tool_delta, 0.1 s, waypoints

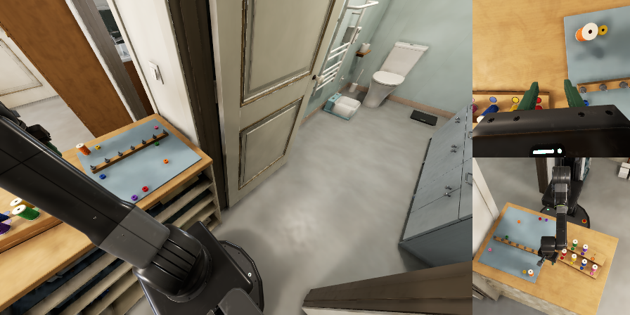R -713 460 412, -4 100 4, 74 0 68, 47. Base. Head -45 48. Camera 576, 0 74 67, 100 0 0

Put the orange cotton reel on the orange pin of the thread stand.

R558554513500503500501 B500500500 E502499
